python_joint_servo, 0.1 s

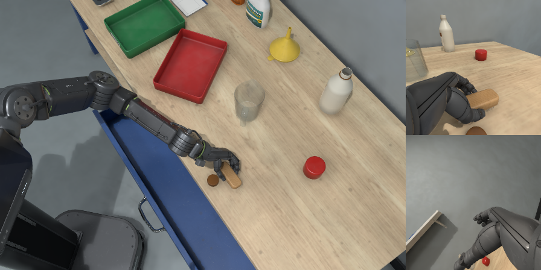R joints 28 23 -3 120 -117 50 -102, 547 -118 1344, 19 98 11, 98 -19 0, 81, tips 13 -10 103, 18 89 104, 3 89 105, -11 90 102, -24 88 86. L joints 21 44 -37 87 16 -39 98, 600 292 932, 41 -48 -78, -73 -68 3, 31, tips 13 -16 104, 17 -60 105, 3 -59 105, -11 -56 102, -23 -69 92. Torso joints 875. Camera 639 -150 2159, -11 41 -90, 98 20 -3
right.servo_j([0.482, 0.396, -0.045, 2.090, -2.042, 0.873, -1.782])
right.gripper.move(0.081)
right.move_thumb(0.013, -0.010, 0.103)
right.move_index(0.018, 0.089, 0.104)
right.move_middle(0.003, 0.089, 0.105)
right.move_ring(-0.011, 0.090, 0.102)
right.move_little(-0.024, 0.088, 0.086)
left.servo_j([0.372, 0.766, -0.649, 1.513, 0.278, -0.681, 1.707])
left.gripper.move(0.031)
left.move_thumb(0.013, -0.016, 0.104)
left.move_index(0.017, -0.060, 0.105)
left.move_middle(0.003, -0.059, 0.105)
left.move_ring(-0.011, -0.056, 0.102)
left.move_little(-0.023, -0.069, 0.092)
torso.move(0.875)

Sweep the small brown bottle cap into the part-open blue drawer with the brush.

left.servo_j([0.297, 0.755, -0.621, 1.618, 0.191, -0.741, 1.768])
left.gripper.move(0.016)
left.move_thumb(0.014, -0.040, 0.098)
left.move_index(0.017, -0.046, 0.101)
left.move_middle(0.003, -0.053, 0.104)
left.move_ring(-0.011, -0.052, 0.101)
